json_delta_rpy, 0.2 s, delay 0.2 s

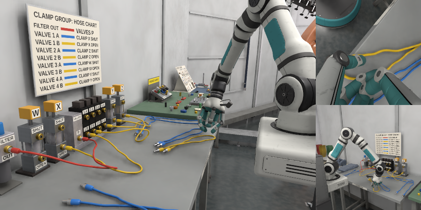R 380 -246 48, 8 43 -90, 100 -8 5, 28, tips 0 -20 146, -20 7 93, 16 21 146, -12 16 147, 12 4 124. Base. Camera 159 806 393, 40 -89 -22, -91 -41 1

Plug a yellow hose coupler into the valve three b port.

{"arm": {"position": {"x": 17.2, "y": 28.4, "z": 6.4}, "rotation": {"roll": 0.0, "pitch": -0.2, "yaw": 0.0}}}
